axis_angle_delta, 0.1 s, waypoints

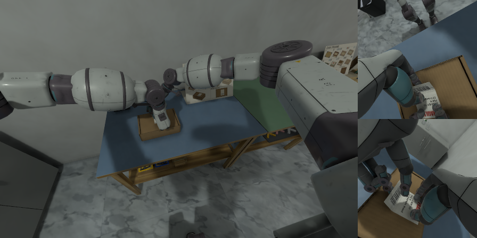R 739 -11 95, 0 -1 -100, -6 100 -1, 27, tips 22 34 153, 30 81 154, 6 82 154. L 659 -19 99, 61 2 -79, 75 30 58, 12, tips 19 -28 154, 25 -64 155, 9 -55 79. Base. Head -13 48. Camera 187 -18 645, 65 -15 -75, -23 -97 0

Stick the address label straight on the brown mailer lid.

right position: 0.0 -0.1 -1.4; rotation: 0.21 0.56 -0.80 0.4; gripper: 2.5; thumb: -0.1 0.1 0.0; index: 0.0 0.0 0.0; middle: 0.0 0.1 0.1
left position: 0.0 0.0 -0.2; rotation: -0.09 0.99 -0.09 0.1; gripper: 1.2; thumb: 0.0 0.0 0.0; index: 0.0 0.0 0.1; middle: 0.0 0.0 0.0
base: 0.0 0.0 0.0
head: 0.1 -0.1
